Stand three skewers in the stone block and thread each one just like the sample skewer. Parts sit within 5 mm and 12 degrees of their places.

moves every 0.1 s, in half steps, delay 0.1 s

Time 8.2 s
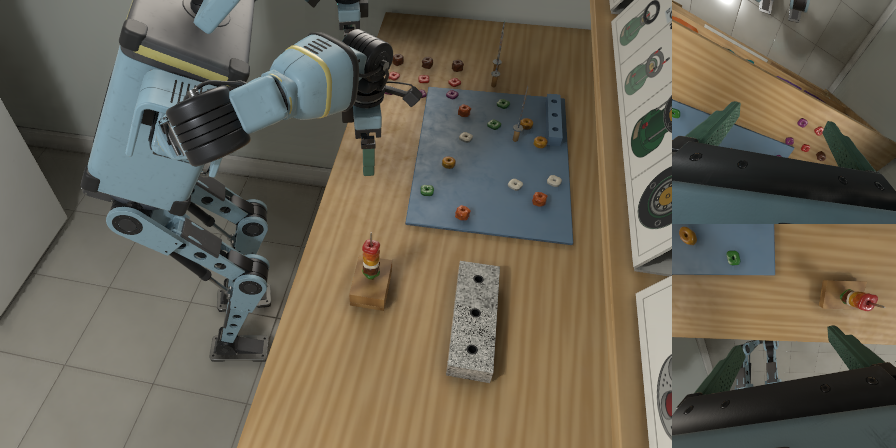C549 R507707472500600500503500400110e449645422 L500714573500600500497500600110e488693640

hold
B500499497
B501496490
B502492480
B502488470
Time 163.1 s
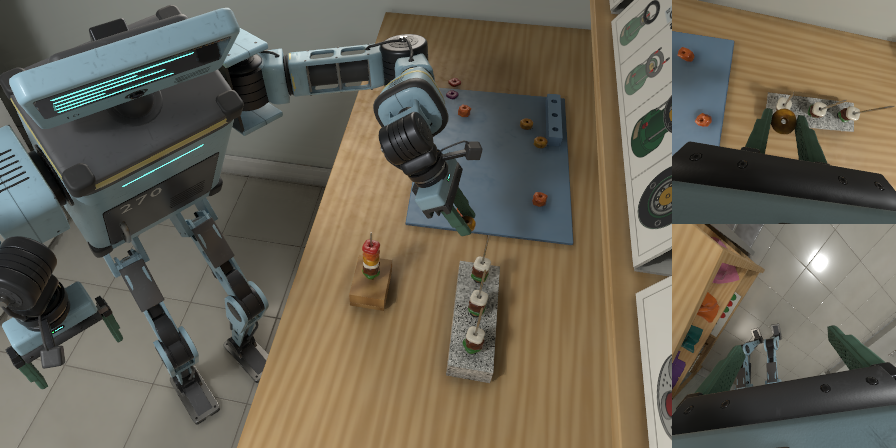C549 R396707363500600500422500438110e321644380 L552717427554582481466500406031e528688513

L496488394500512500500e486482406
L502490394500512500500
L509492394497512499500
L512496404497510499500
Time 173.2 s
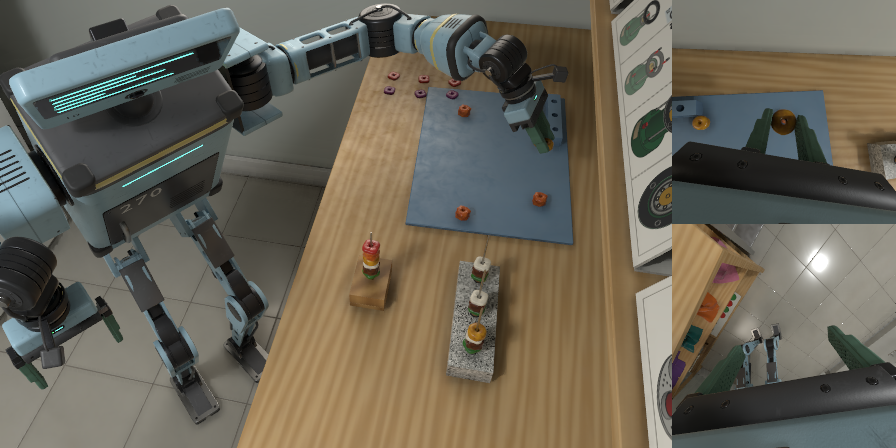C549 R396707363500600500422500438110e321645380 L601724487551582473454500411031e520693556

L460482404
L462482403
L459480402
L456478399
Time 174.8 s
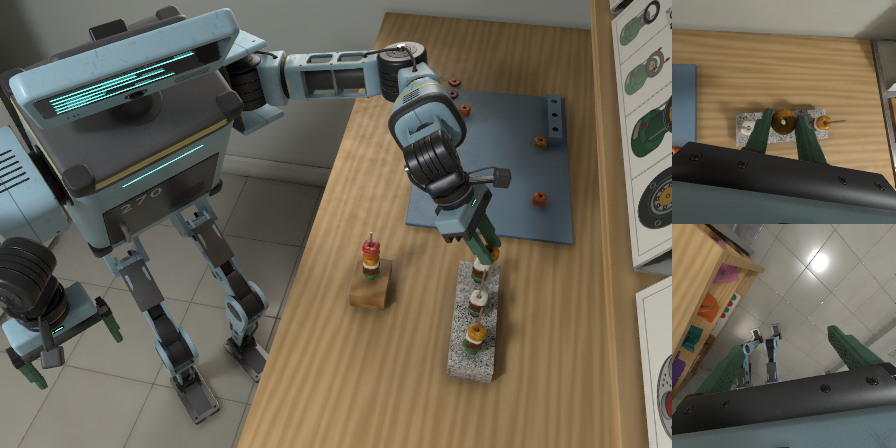C549 R396707363500600500422500438110e321645380 L558715411551582474454500411031e526684502

L497504481
hold
hold
L501500502
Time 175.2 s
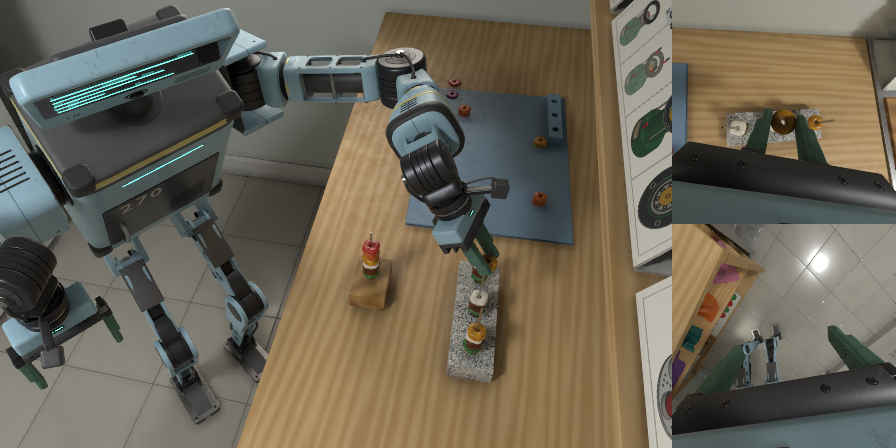C549 R396707363500600500422500438110e321645380 L558716408551582473453500412031e526684499

hold
L500506500
L498512501
L498518501
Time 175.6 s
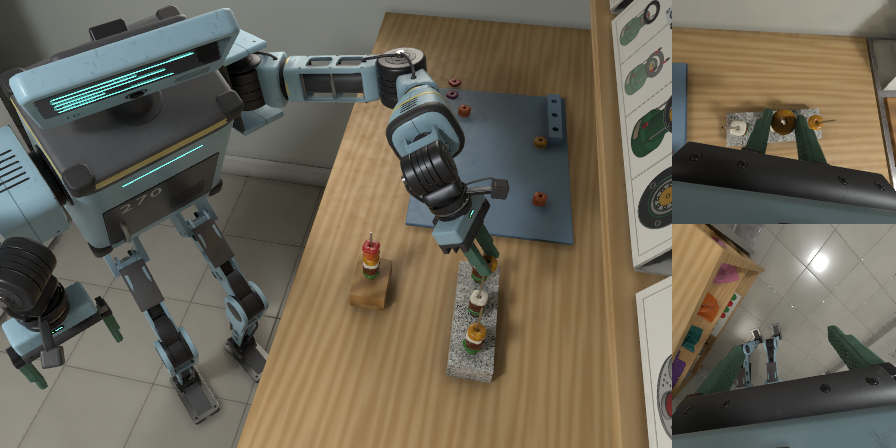C549 R396707363500600500422500438110e321645380 L558716408551582473453500412031e526684499

L499522503
L499532503
L500544500
L500560500
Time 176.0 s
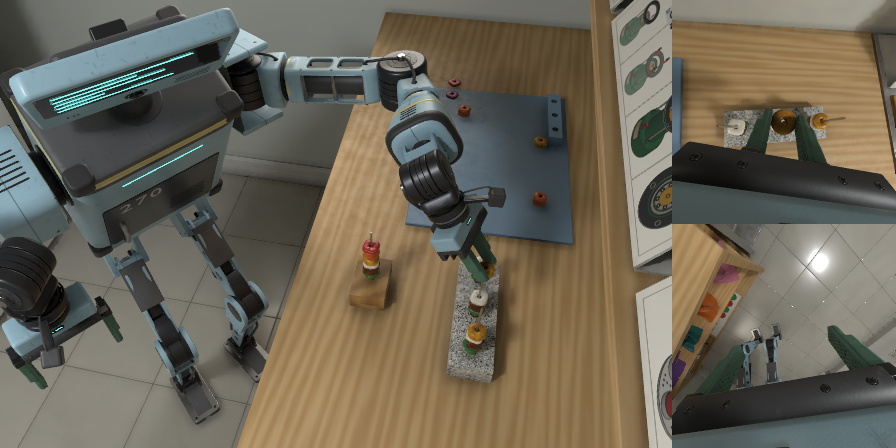C549 R396707363500600500422500438110e321645380 L558722409551582473453500412031e526686500

L496570502
L496566502
L497550499
L499530498
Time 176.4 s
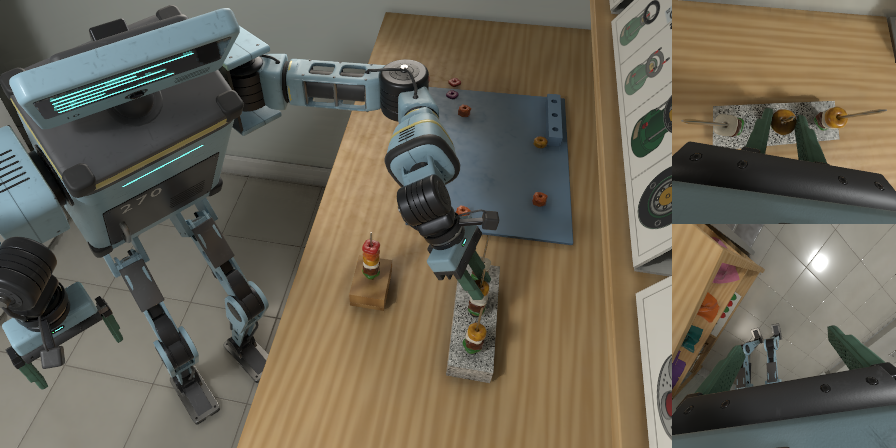C549 R396707363500600500422500438110e321645380 L557737409551582473453500412031e527694501

L499514498e500500500
Le500496500
hold
hold
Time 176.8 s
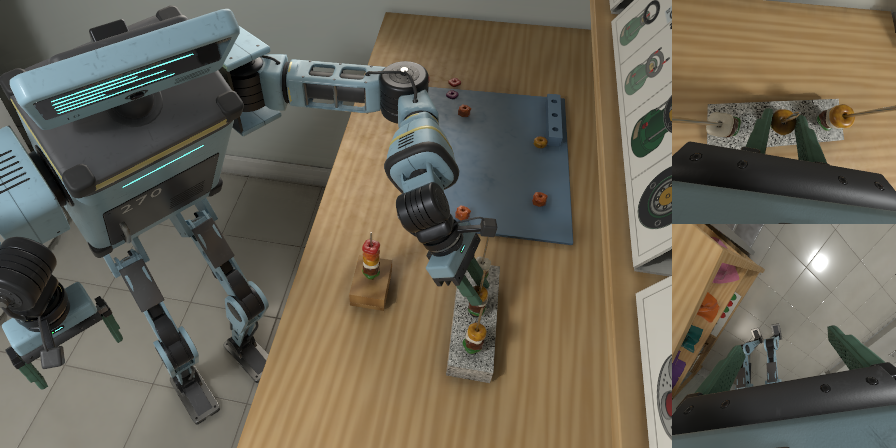C549 R396707363500600500422500438110e321645380 L557739409551582473453500412031e527694501

hold
L500500500500498500517
hold
L502500499500500500500
hold
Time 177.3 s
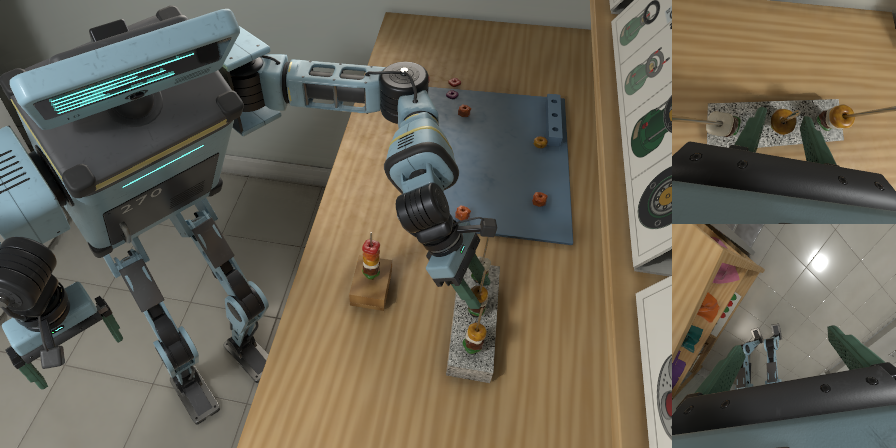C549 R396707363500600500422500438110e321645380 L557739409551582474454500411048e527694501

L493496504
L483490511
L476480528500498500500
L470470547500494500500
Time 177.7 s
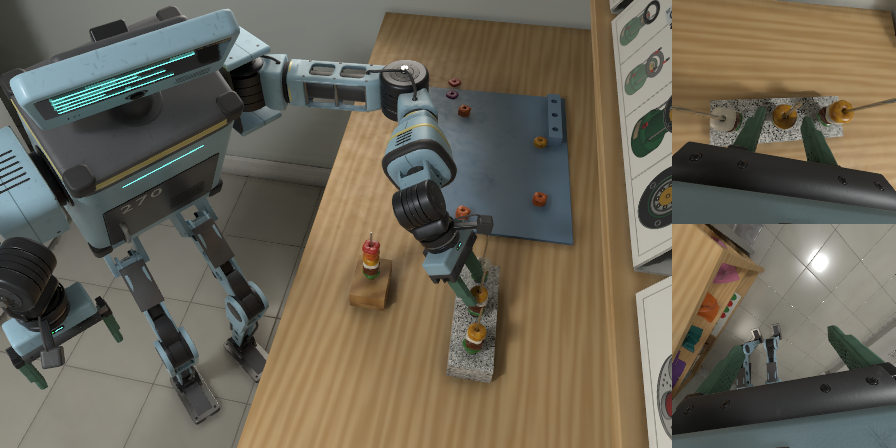C549 R396707363500600500422500438110e321645380 L554737412551582474454500411048e528693504

L479466569500490500500
L500470588500484500500
L521476599501478502500e502484575
L535484599501476502500e499488572
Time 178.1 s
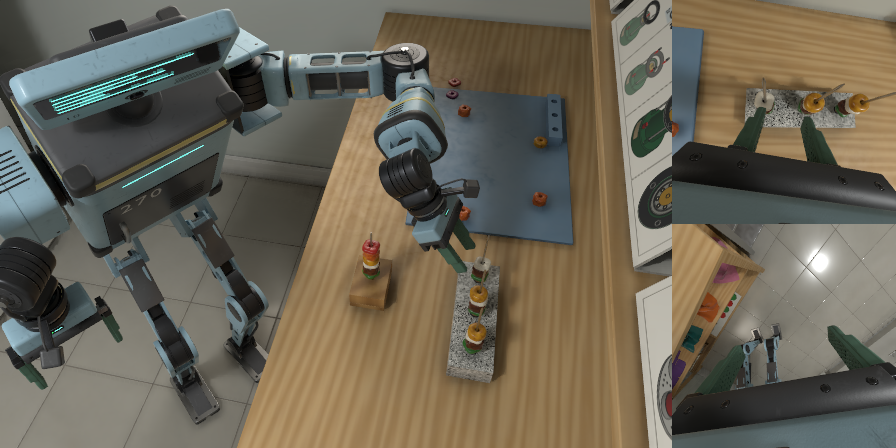C549 R396707363500600500422500438110e321645380 L553730429554582479465500406048e529690518

L544492599500476500500
L550498598502478499500
L552496599501478502500
L549496596501476502500
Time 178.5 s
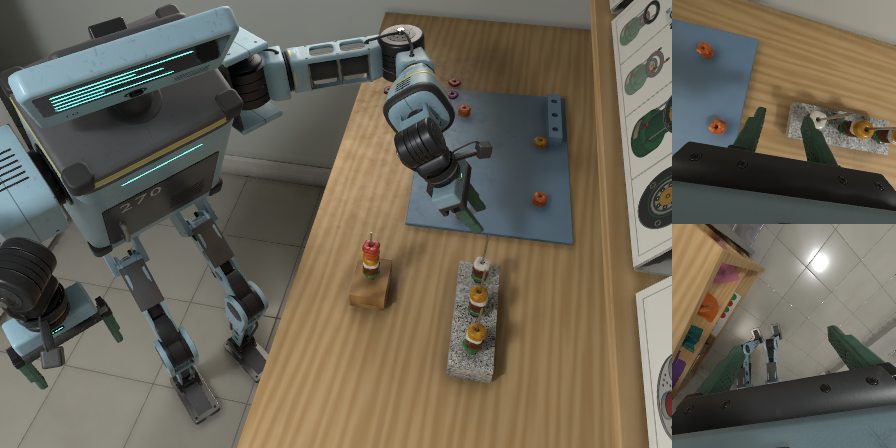C549 R396707363500600500422500438110e321644380 L564729451556582489481500402048e527691534

L551498595500476500500
L557498594500478500500
L560500595502478499500
L557502594502478499500
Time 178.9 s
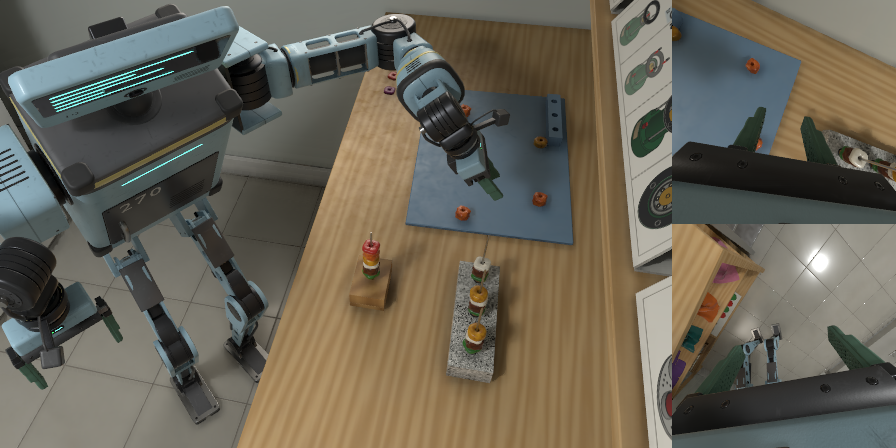C549 R396707363500600500422500438110e321644380 L575728469557582497496499400048e525692544

L556506593500478500500
L559506594500478500500
L559506594500476500500
L558508592500476500500
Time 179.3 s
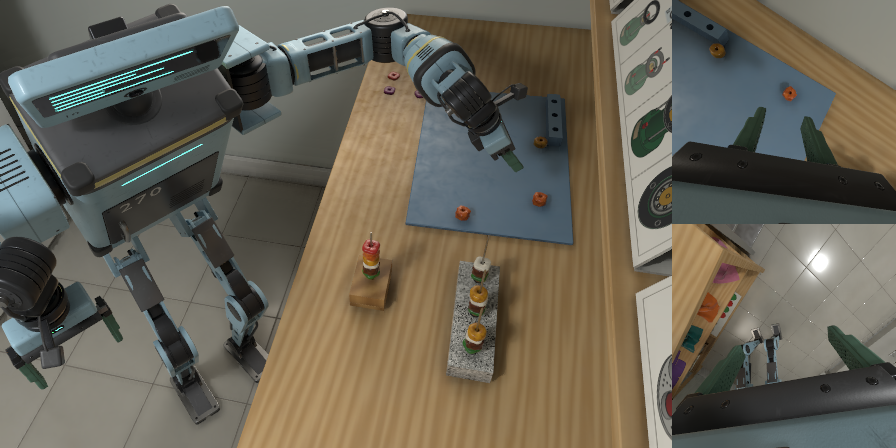C549 R396707363500600500422500438110e321644380 L589730492556582509516500401048e521694555

L558510592502478499500
L556514588502478499500
L554520589499478498500
L555524591499478498500
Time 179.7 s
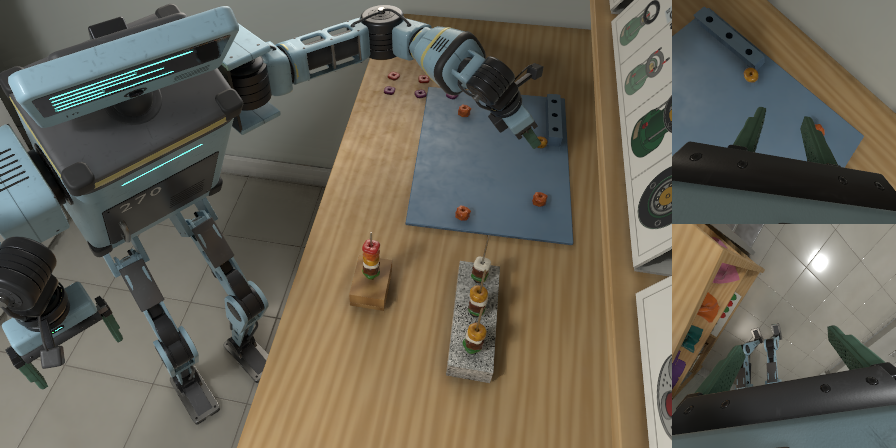C549 R396707363500600500422500438110e321644380 L602733512554582518532500405048e519695558

L552532590500478500500
L550542580500478500500
L541552567502478499500
L531556547502482499500
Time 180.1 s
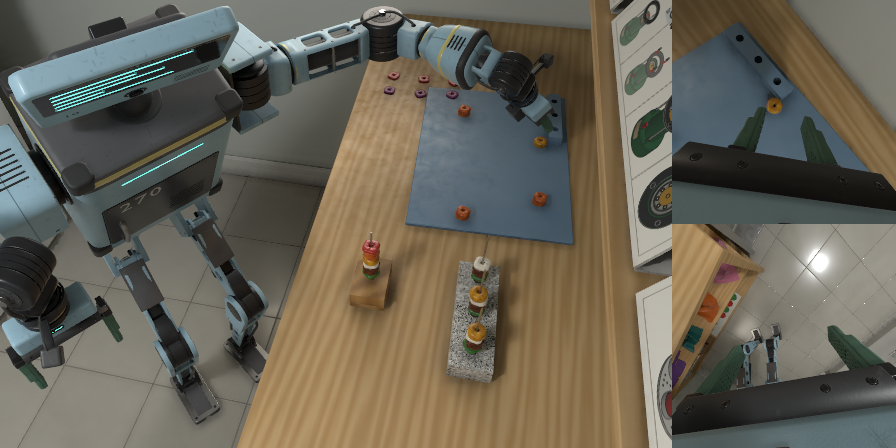C549 R396707363500600500422500438110e321644380 L613742530550582527548500412048e520697557

L519552529500488500500e510504484
L510542511499492498500e507502487
L504524500e505502493
hold
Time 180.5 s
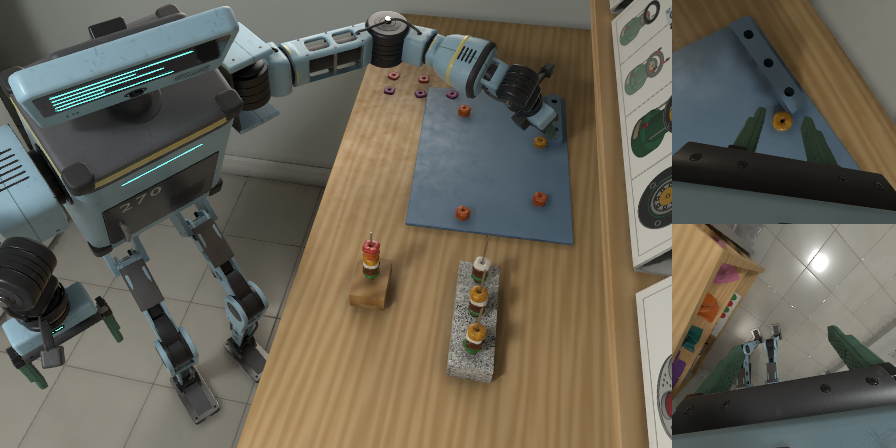C549 R396707363500600500422500438110e321645380 L616751534548582531554500416048e521697554

hold
L500500500
hold
L504510500
L512528501
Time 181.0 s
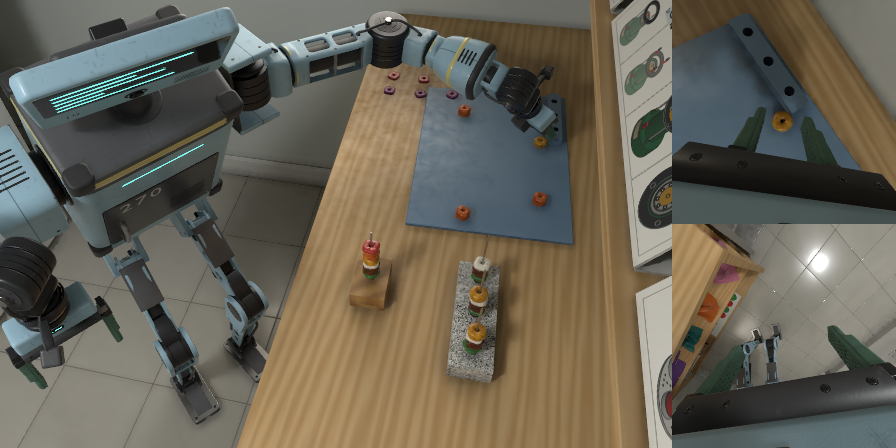C549 R396707363500600500422500438110e321645380 L616752534549582530554499416048e521698553

L512540501
L504538500
L500528500
L499516498
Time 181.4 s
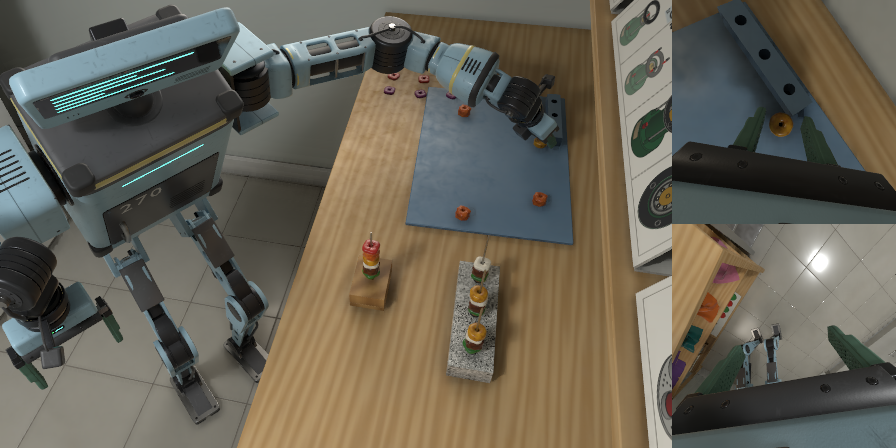C549 R396707363500600500422500438110e321645380 L617759534549582531554500416048e523700551

hold
L500502500
L500502500501500502476
hold
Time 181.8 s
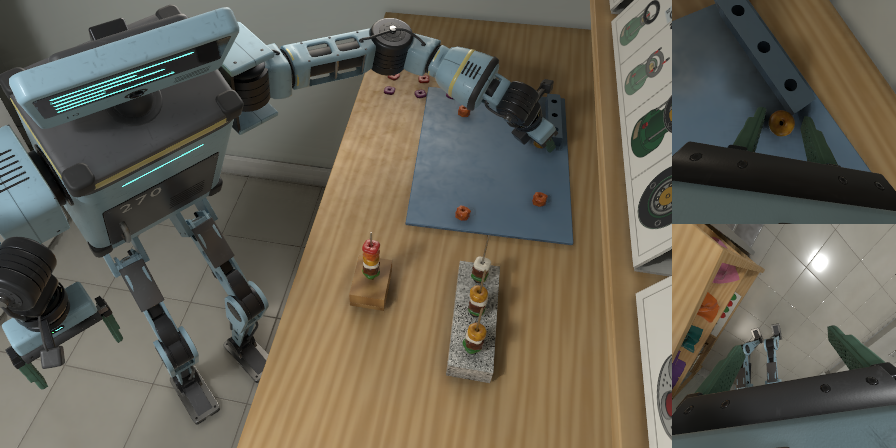C549 R396707363500600500422500438110e321645380 L617761534549582530554500416048e523700550

L500500500500500500500
hold
L501498502
L496484502
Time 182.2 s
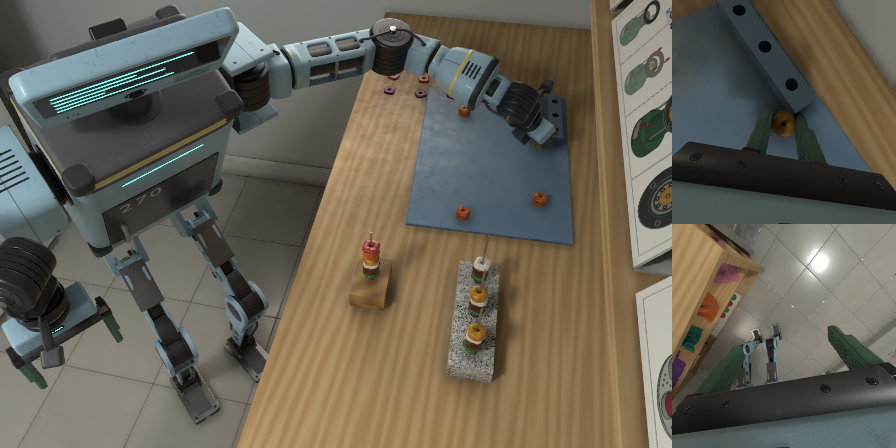C549 R396707363500600500422500438110e321645380 L617761534548582531554500416030e523700550

L490466503500502500500
L472450503500506500500
L452440502500512500500
L430440500500516500500
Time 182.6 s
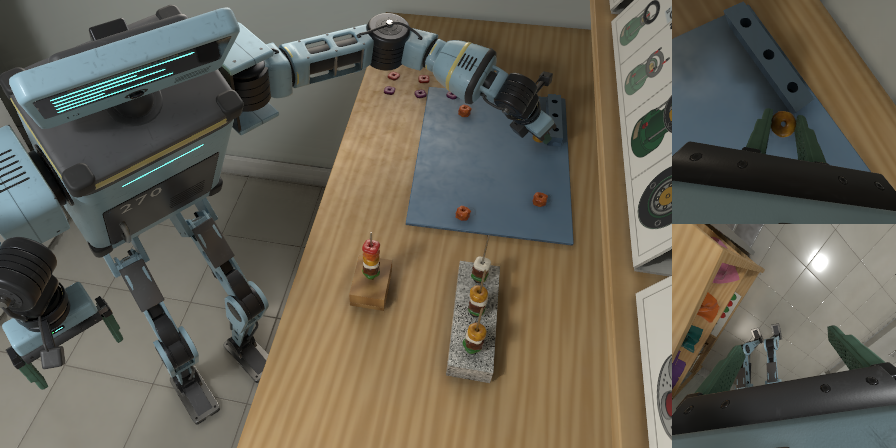C549 R396707363500600500422500438110e321645380 L613752534550582529551500414030e518697559

L415444496500518500500
L406452487501520502500
L405458481501520502500e450504561
L401464474499520503500e455510552
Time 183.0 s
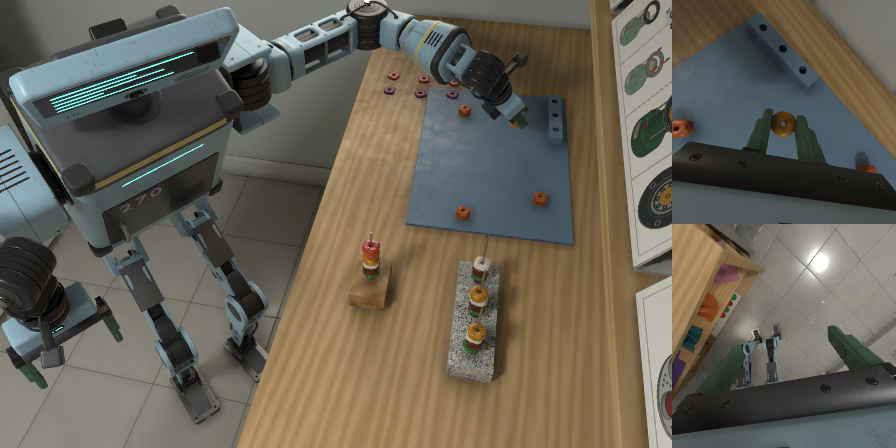C549 R396707363500600500422500438110e321645380 L597742533553582523540500408030e510696572

L400470470499520503500e456510542
L402472462500520500500e462506535
L407472458501520502500e473504523
L409470450499522503500e482504514
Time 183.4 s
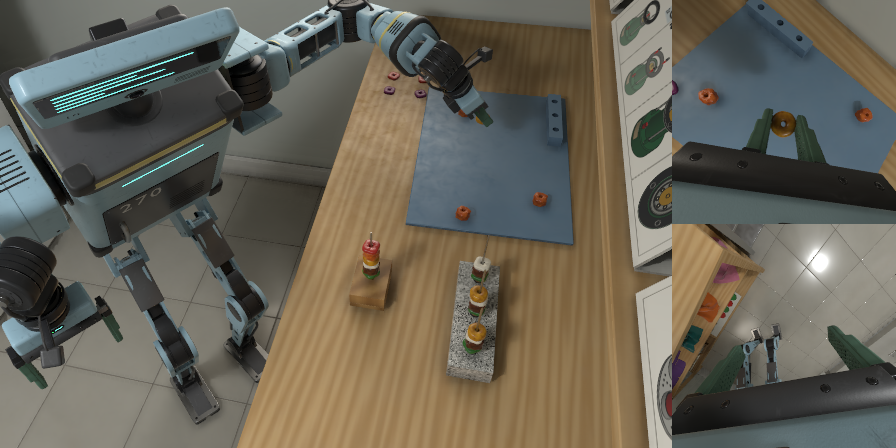C549 R396707363500600500422500438110e321645380 L573733526557581514524500403030e499698583

L416470440499522503500
L424474431501520502500
L435476421501520502500
L448476410501520502500
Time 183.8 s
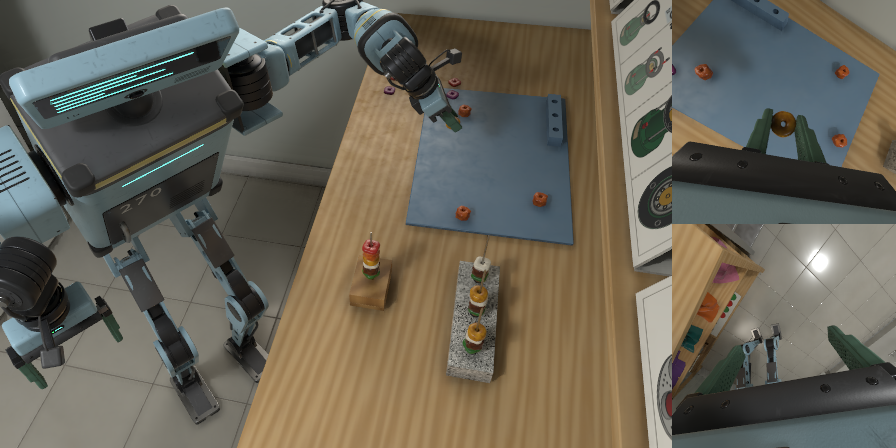C549 R396707363500600500422500438110e321645380 L555727512558582505508500400030e501697581

L459476402500520500500
L471476398500520500500
L480476398498520501500
L493478394498522501500
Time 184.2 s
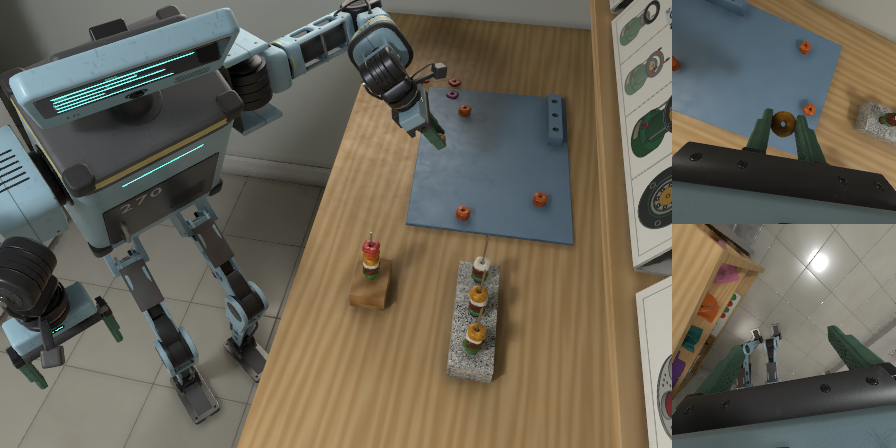C549 R396707363500600500422500438110e321645380 L547722491557582496493500400030e514694566

L505482390500522500500
Re500500500 L514486390500520500500e545480412
L521486391500520500500
L528486392499520498500
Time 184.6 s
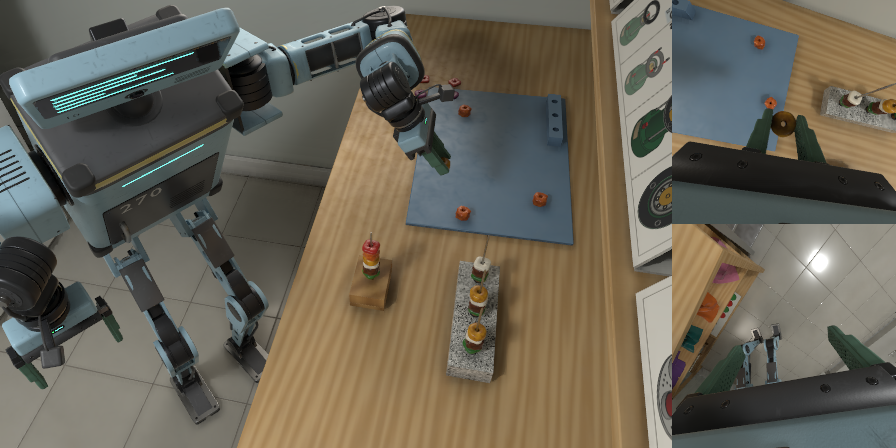C549 R396707363500600500422500438110e321645380 L548718467556582487477500403030e524690547

L532490392497520499500
L539490395497520499500
L545492403500520500500e514488426
L542496416500518500500e508490436
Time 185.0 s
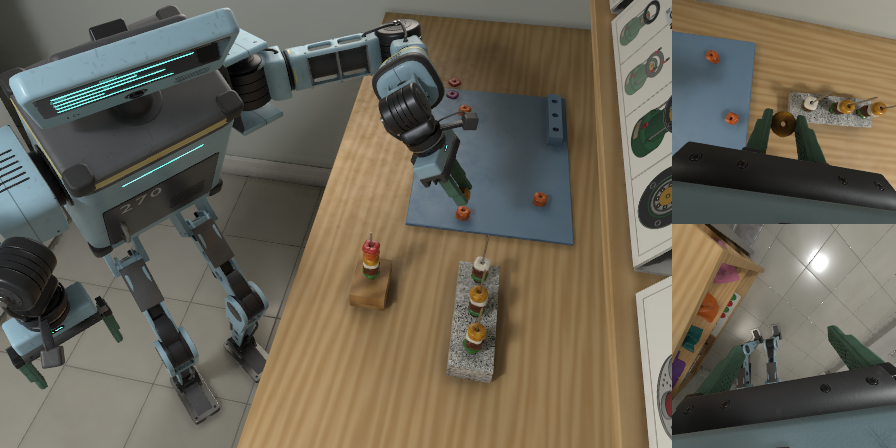C549 R396707363500600500422500438110e321645380 L555715444553582479463500407030e528688528

L536500430499516498500e504494446
L527504448499510498500
L519506466
L510506484497502499500
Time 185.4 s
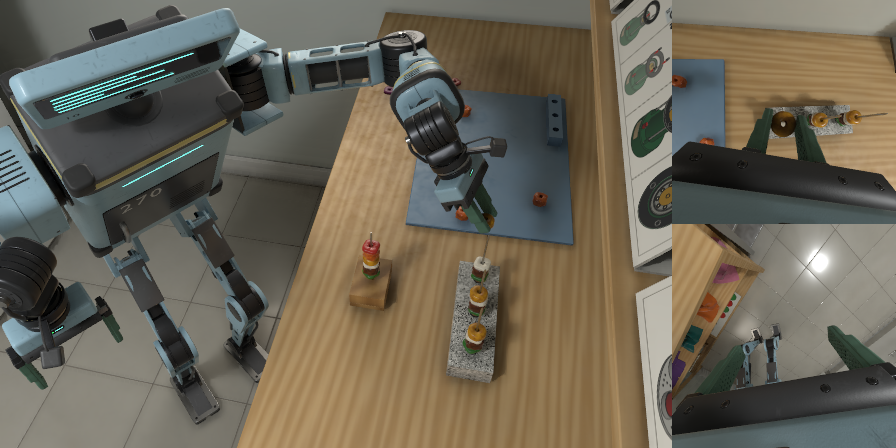C549 R396707363500600500422500438110e321645380 L561715430551582475455500411030e529688520

hold
hold
hold
L501504497
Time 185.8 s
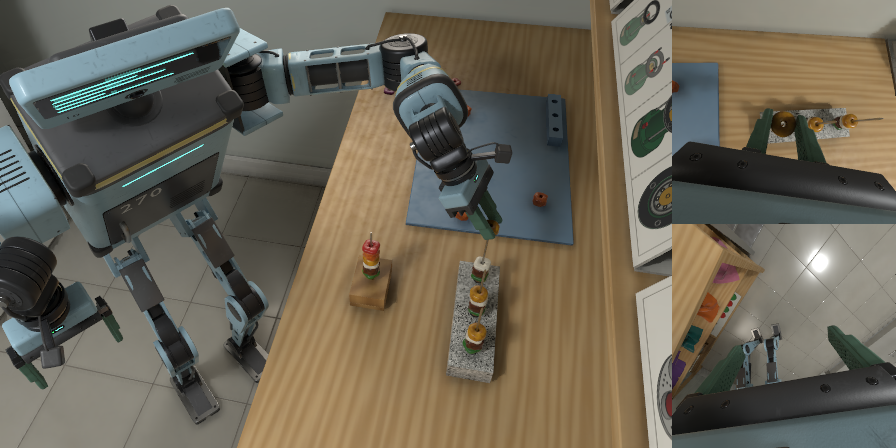C549 R396707363500600500422500438110e321645380 L563716428551582473454499411030e529688518

L503508496
L501514497
L500522500
L500534500
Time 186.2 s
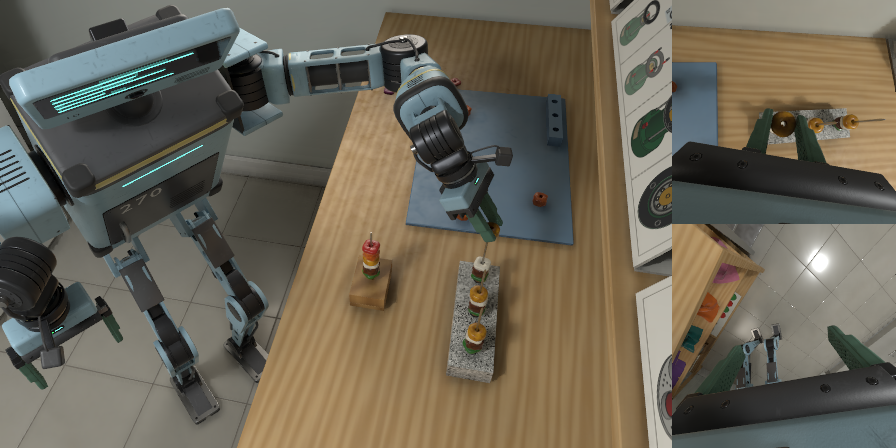C549 R396707363500600500422500438110e321645380 L563718427551582473454499411030e529689518

L502546499
L503560501
L502570504
L501564502
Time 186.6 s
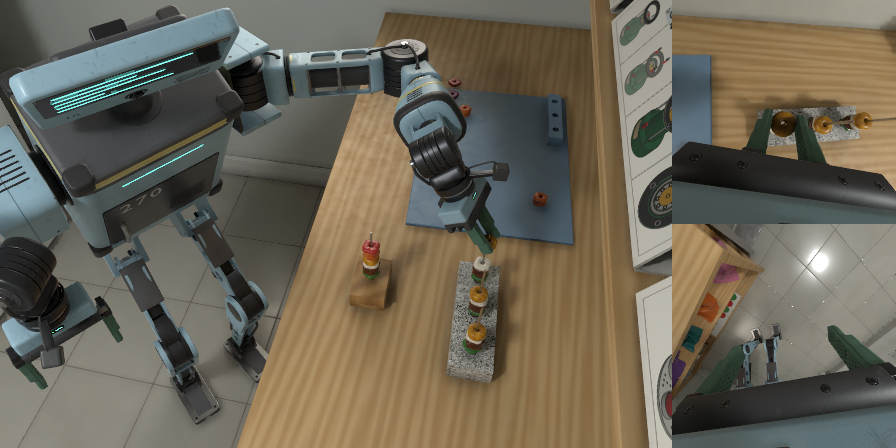C549 R396707363500600500422500438110e321645380 L563730428551582473454500411030e529694519

L501550497
L501530497
L500514500
L500504500
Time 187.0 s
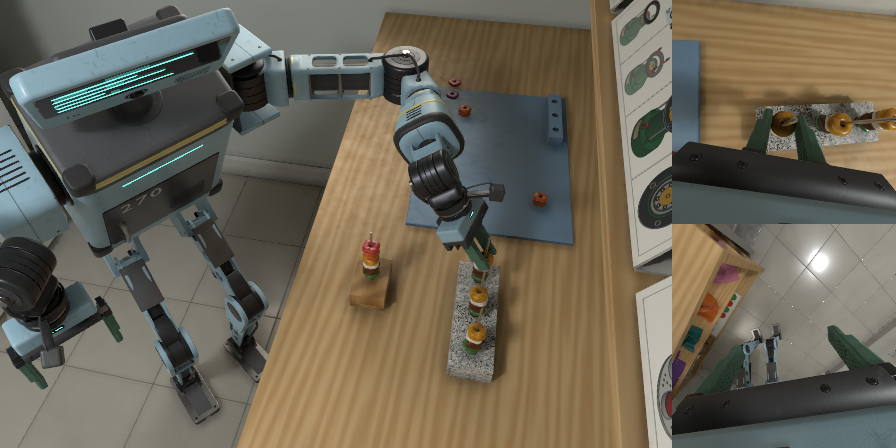C549 R396707363500600500422500438110e321645380 L563739427551582473454500411030e529697519

L500502500
hold
hold
L500500500502500499518
L498498501
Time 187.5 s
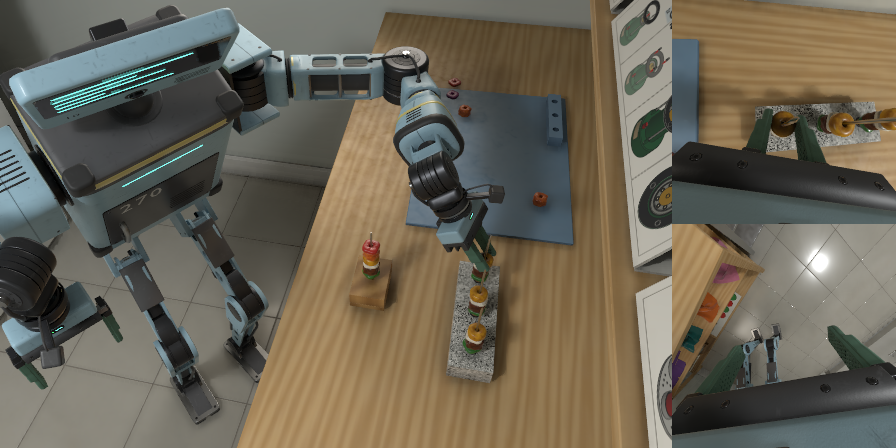C549 R396707363500600500422500438110e321645380 L563739427551582473454500411030e529697519

L488492506
L473488518e499488521
L461482538
L456478558
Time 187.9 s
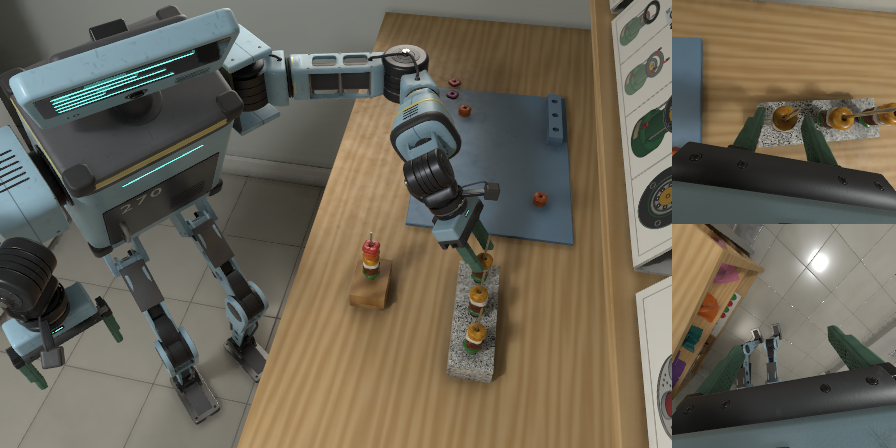C549 R396707363500600500422500438110e321645380 L559738430551582474454500411048e529695524

L464484583
L479490600
L500502606
L514512607
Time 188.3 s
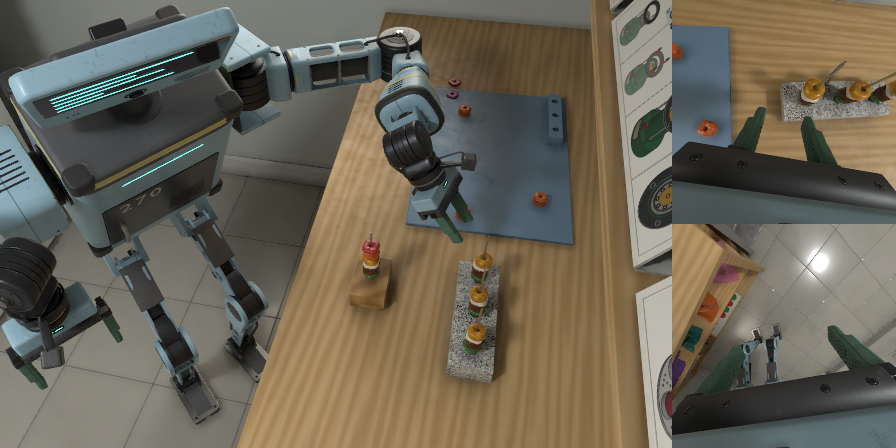C549 R396707363500600500422500438110e321645380 L553734449551582473454500411048e525696544

L527524603
L534534593
L529546575
L521552554
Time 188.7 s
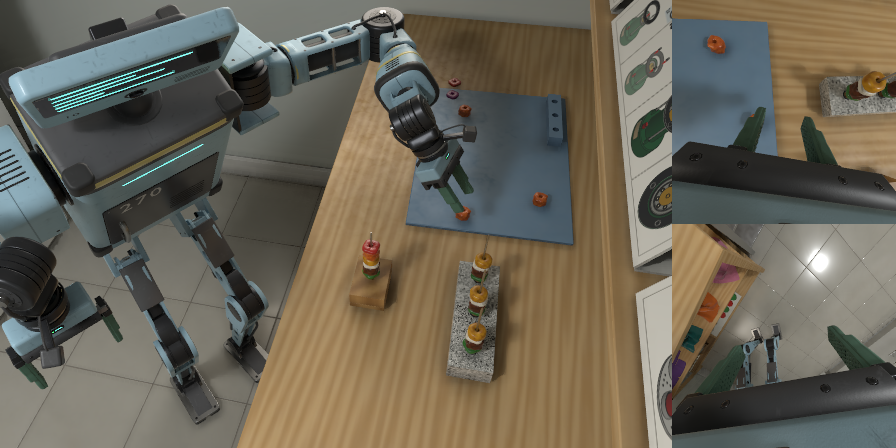C549 R396707363500600500422500438110e321645380 L559740470551582474454500411048e517696562

L513546529
L505534511
L501518502
hold
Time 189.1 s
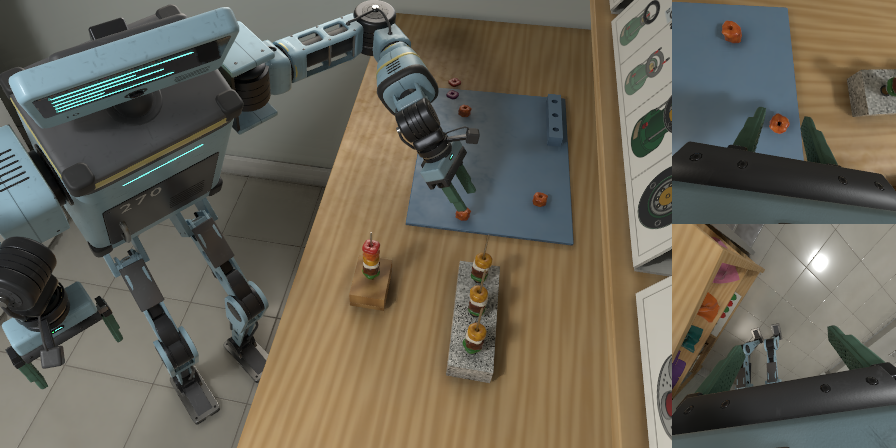C549 R396707363500600500422500438110e321645380 L561749476551582474454500411048e515697565

hold
L500500500
L500504500
L499522498
L497540499
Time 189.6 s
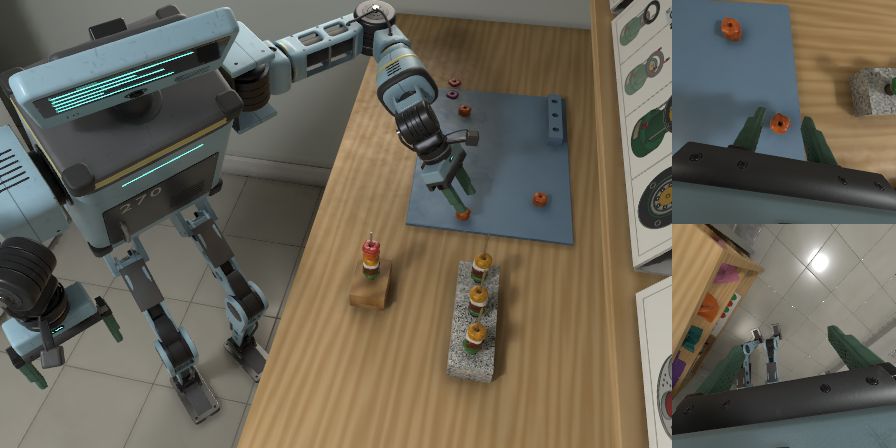C549 R396707363500600500422500438110e321645380 L561751476551582474454500411048e515697565

L498544501
L500536500
L500522500
L500510500
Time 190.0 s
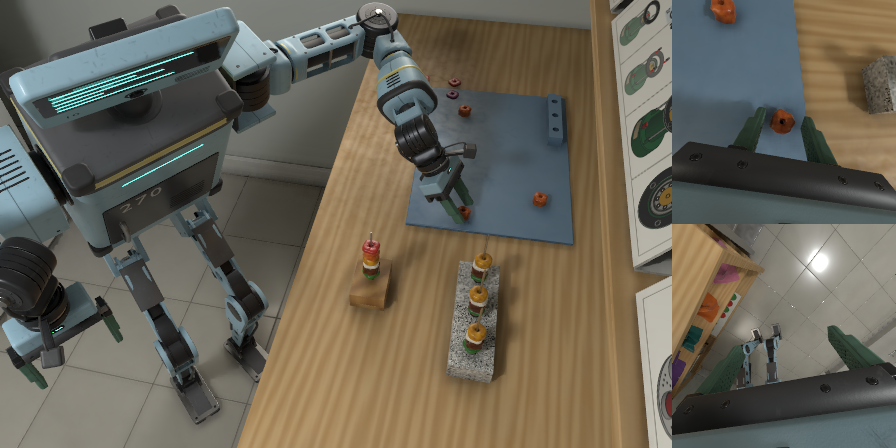C549 R396707363500600500422500438110e321645380 L561759476551582474454500411048e515698564

L502504499
hold
L500500500
L500498500498500501473
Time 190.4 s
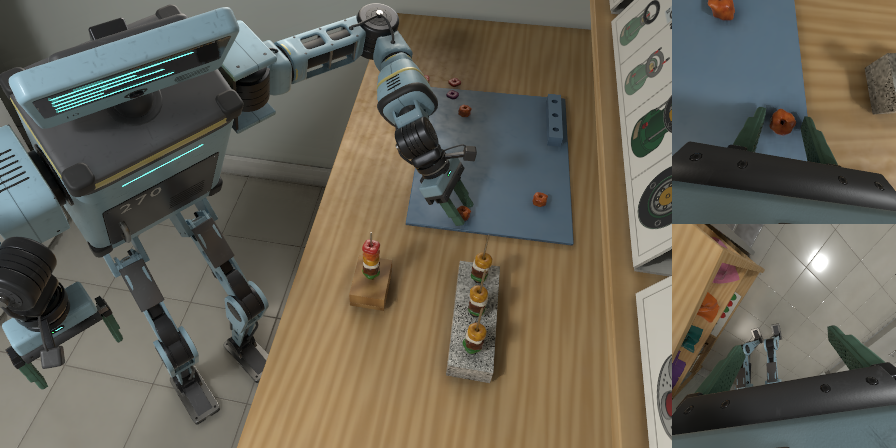C549 R396707363500600500422500438110e321645380 L561760476551582474454500411048e516698564

hold
L500500500500500500500
hold
L500498500
L500484500
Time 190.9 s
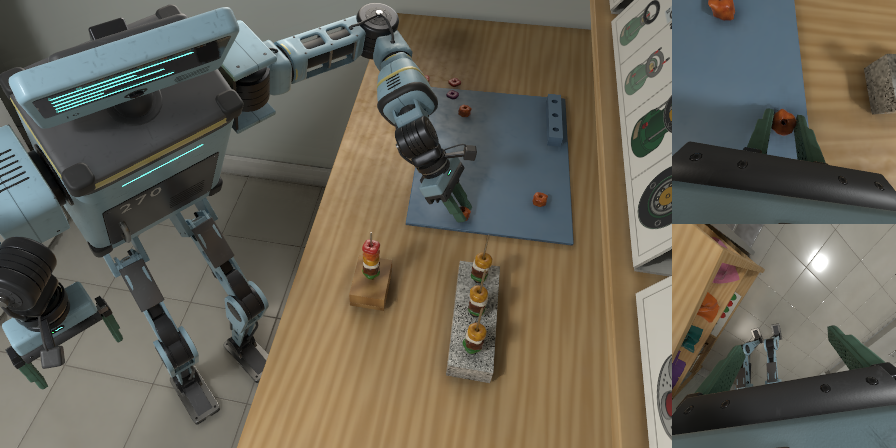C549 R396707363500600500422500438110e321645380 L561760476551582473454500411029e516698564

L499464498500500500504
L498440492
L495422482
L492416462
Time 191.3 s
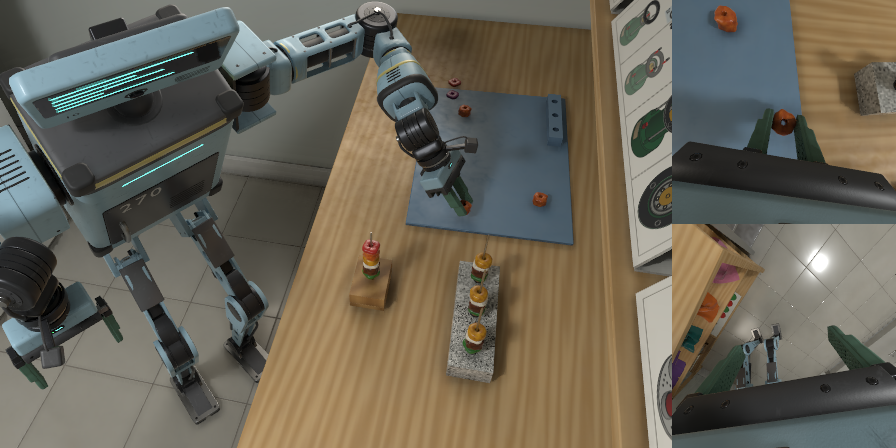C549 R396707363500600500422500438110e321645380 L561750475551582473454500411029e516697564

L491414442
L493424425e539488431
L495436415e540482419
L492444410e535480410
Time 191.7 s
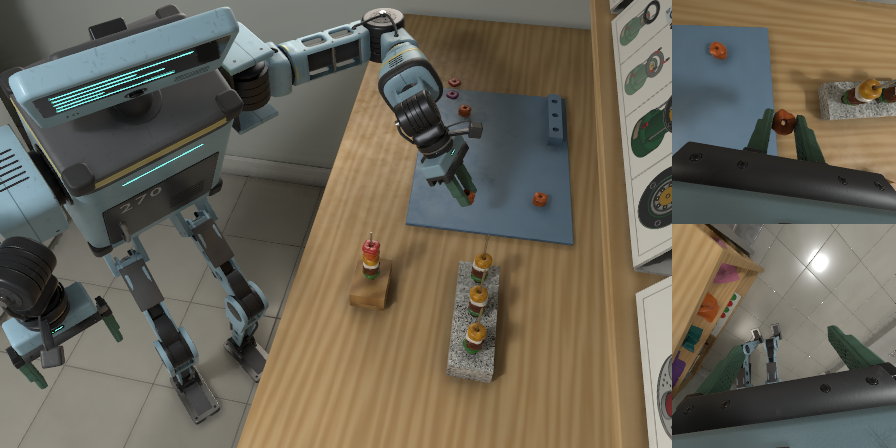C549 R396707363500600500422500438110e321644380 L559732461551582473454500411029e523694550

L488450405
L486454402
L484464403
L486468397
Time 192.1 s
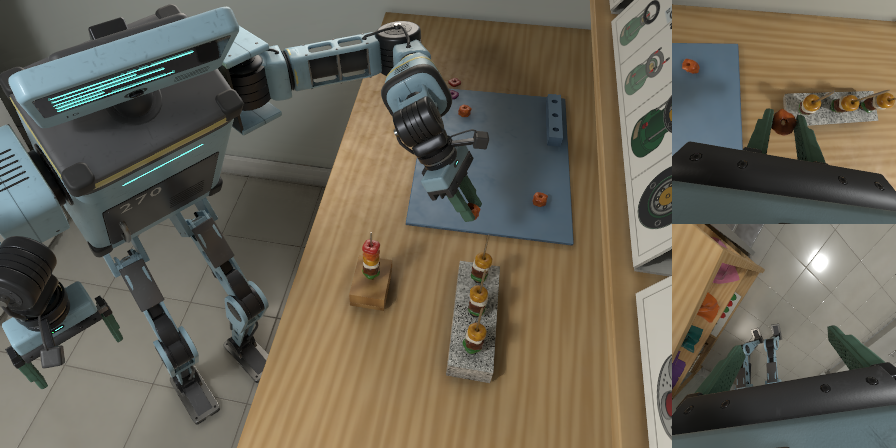C549 R396707363500600500422500438110e321645380 L556722440550582474454500411029e528691528

L489472389
L489478386e494476391
L488482387
L489484394
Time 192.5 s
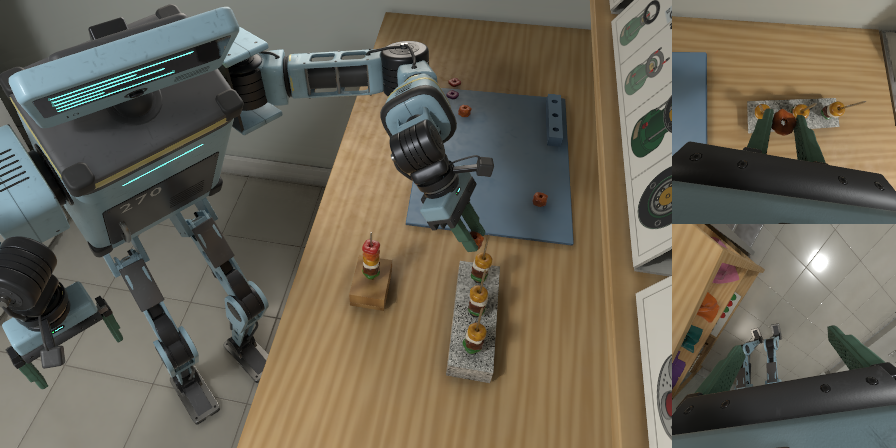C549 R396707363500600500422500438110e321644380 L554717419550582474454500411029e528687509

L490488397
L499494409
L503502422
L508508444
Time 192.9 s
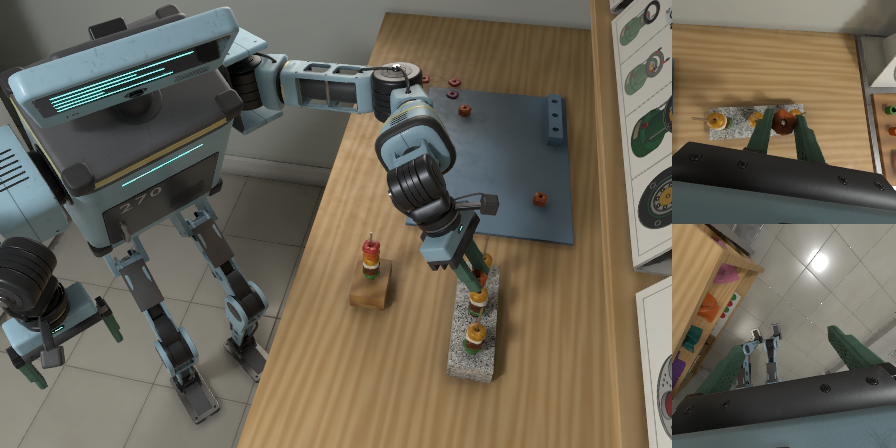C549 R396707363500600500422500438110e321644380 L552714397550582474454500411029e522685487

L508508467
L506504486
hold
hold
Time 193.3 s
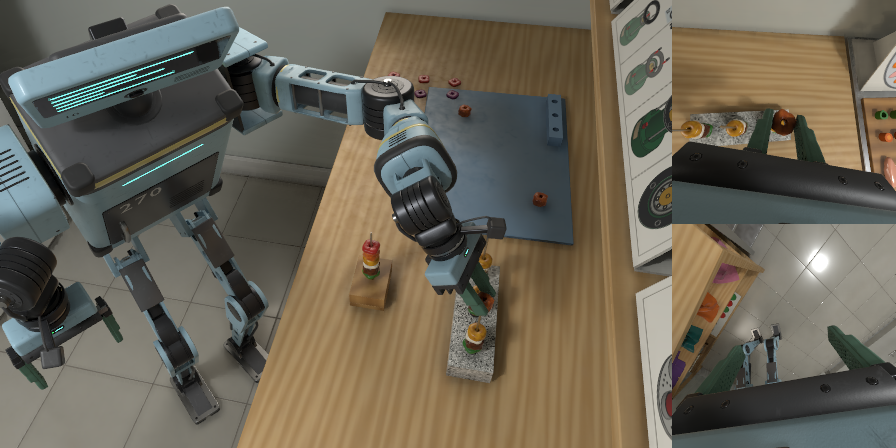C549 R396707363500600500422500438110e321644380 L553715388551582474454500411029e518685478

hold
L503506501
L504510503
L502516504
